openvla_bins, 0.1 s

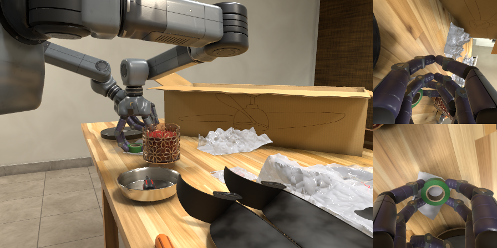R -178 77 1089, 0 98 18, -100 1 -3, 40, tips 22 -29 175, 22 31 175, -22 30 175, -22 -28 175. L -131 1 1180, 77 63 -10, 58 -75 -31, 0, tips 22 9 175, 22 -8 175, -22 -10 176, -22 6 175. Camera 296, 0 -98 -18

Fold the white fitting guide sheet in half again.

127 128 128 128 124 128 44 128 128 128 128 128 128 128 128 128 128 128 128 128 128 128 128 128 128 0 128 128 128 128 128 128 128 128 128 128 128 128
